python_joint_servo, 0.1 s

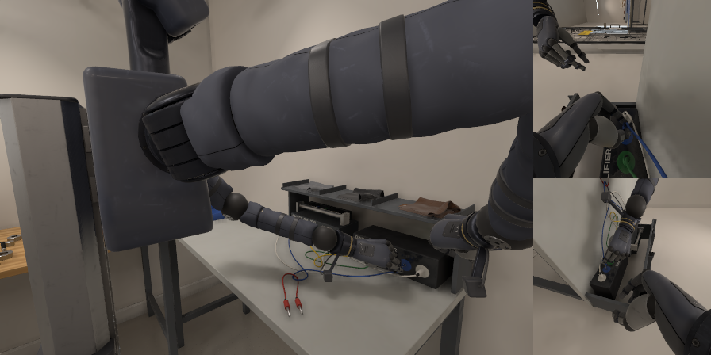R joints 112 63 -147 96 -149 -17 172, 602 -319 169, 79 0 -62, 0 100 0, 12, tips 14 28 124, 15 66 125, 7 43 74, -10 40 66, -22 39 60. L joints 44 3 -73 61 -26 -12 19, 643 -148 48, 82 -12 -56, -7 95 -30, 2, tips 15 -35 125, 15 -59 127, 7 -45 63, -10 -43 56, -22 -42 51. Torso joints 782. Base. Camera -24 -542 432, 51 85 -15, 86 -52 -2
right.servo_j([1.955, 1.094, -2.560, 1.679, -2.598, -0.292, 3.002])
right.gripper.move(0.012)
right.move_thumb(0.014, 0.028, 0.124)
right.move_index(0.015, 0.066, 0.125)
right.move_middle(0.007, 0.043, 0.074)
right.move_ring(-0.010, 0.040, 0.066)
right.move_little(-0.022, 0.039, 0.060)
left.servo_j([0.769, 0.046, -1.266, 1.069, -0.452, -0.217, 0.326])
left.gripper.move(0.002)
left.move_thumb(0.015, -0.035, 0.125)
left.move_index(0.015, -0.059, 0.127)
left.move_middle(0.007, -0.045, 0.063)
left.move_ring(-0.010, -0.043, 0.056)
left.move_little(-0.022, -0.042, 0.051)
torso.move(0.782)
base.move(0.000, 0.000, 0.000)

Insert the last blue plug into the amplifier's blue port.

right.move_middle(0.007, 0.044, 0.074)
right.move_ring(-0.010, 0.041, 0.065)
right.move_little(-0.021, 0.039, 0.060)
left.servo_j([0.766, 0.043, -1.261, 1.063, -0.458, -0.213, 0.325])
left.gripper.move(0.000)
left.move_thumb(0.016, -0.049, 0.120)
left.move_index(0.018, -0.045, 0.122)
left.move_ring(-0.010, -0.042, 0.056)
left.move_little(-0.021, -0.041, 0.052)
